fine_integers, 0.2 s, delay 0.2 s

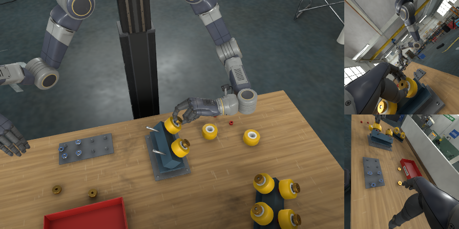R 389 -491 153, 0 0 -100, 71 70 0, 96, tips 15 -12 123, 21 106 124, 4 106 125, -13 107 122, -28 104 102. L 423 61 126, 0 -71 -70, 20 69 -70, 21, tips 15 -30 124, 24 -65 125, 6 -67 125, -10 -43 56, -22 -42 51. Base. Camera 1010 -122 870, -63 16 -76, 25 97 0
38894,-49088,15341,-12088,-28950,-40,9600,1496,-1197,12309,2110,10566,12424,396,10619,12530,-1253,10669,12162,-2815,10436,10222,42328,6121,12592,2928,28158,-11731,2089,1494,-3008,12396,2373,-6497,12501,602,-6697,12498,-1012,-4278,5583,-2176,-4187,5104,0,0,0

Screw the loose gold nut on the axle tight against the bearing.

38894,-49095,15328,-12086,-28946,-53,9600,1493,-1193,12310,2113,10562,12425,394,10616,12531,-1256,10666,12164,-2816,10434,10224,42433,6045,12536,10799,24119,-10086,625,1331,-4395,11918,2231,-5703,12269,599,-6089,12290,-1064,-4240,5632,-2124,-4123,5112,12,-10,-2
